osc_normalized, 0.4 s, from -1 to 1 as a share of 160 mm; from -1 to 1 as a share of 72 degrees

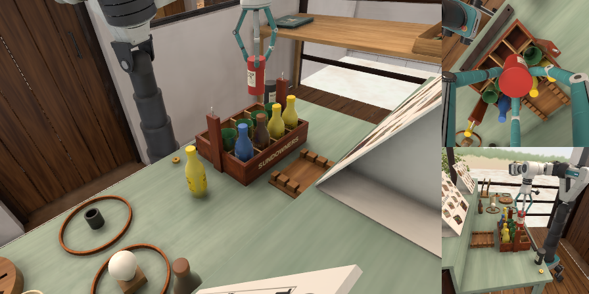R 502 11 286, 0 -1 -100, 100 -9 0, 49, tips 0 -30 198, 26 16 199, -28 17 199. Base. Camera 819 -732 566, -44 67 -60, 87 48 -9

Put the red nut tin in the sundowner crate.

[-0.089, 0.231, -0.228, 0.000, 0.000, 0.000, 0.61, 0.000, 0.000, 0.000, 0.000, 0.000, 0.000, 0.000, 0.000, 0.000, 0.000, 0.000, 0.000]
